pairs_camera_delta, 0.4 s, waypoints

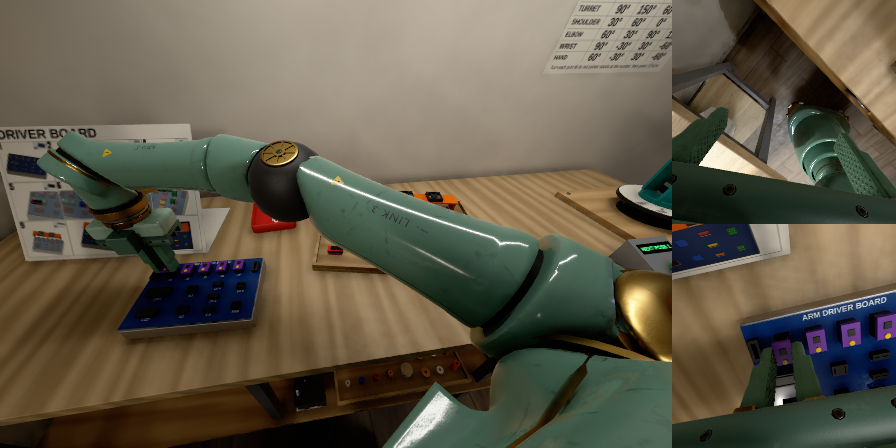R -338 81 443, 0 77 64, 100 -6 8, 17. L -491 160 86, 0 77 64, 79 -39 47, 110. Base. Head -38 40. Camera 415, 0 -77 -64

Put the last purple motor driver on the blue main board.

R: position x=+1 y=+3 z=+4 grip=-17 | L: position x=+0 y=+0 z=+0 | base forward=+0 left=+0 turn_left=+0.0
